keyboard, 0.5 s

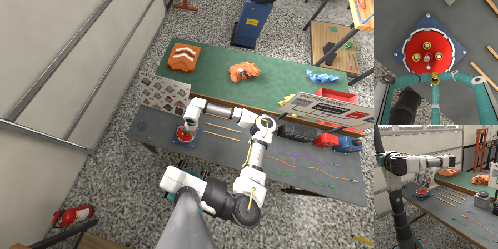R 26 975 329, 0 100 0, 100 0 -5, 13, tips 0 -14 199, 11 5 199, -11 6 198. Base. Camera 1119, 0 93 37, 100 0 0

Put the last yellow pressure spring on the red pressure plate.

> a6 f9 x13
